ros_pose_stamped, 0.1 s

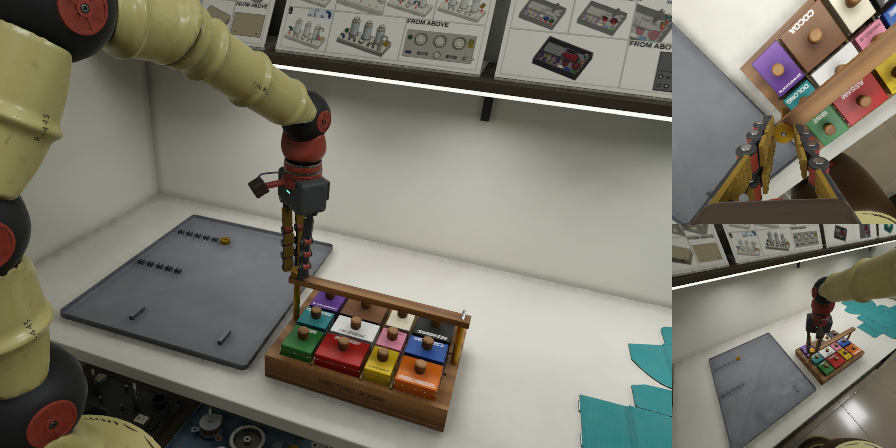R 512 73 1038, 0 1 -100, -24 -97 -1, 23. Base. Camera -55 -549 1545, 65 61 -45, 71 -70 6
pose: {position: {x: 0.5119, y: 0.0731, z: 1.0376}, orientation: {x: -0.992, y: 0.122, z: 0.000, w: 0.007}}
gripper: {position: 0.0233}
base: {forward: 0.0000, left: 0.0000, turn_left: 0.000}

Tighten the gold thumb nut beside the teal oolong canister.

pose: {position: {x: 0.5117, y: 0.0732, z: 1.0380}, orientation: {x: -0.985, y: 0.174, z: 0.000, w: 0.006}}
gripper: {position: 0.0000}
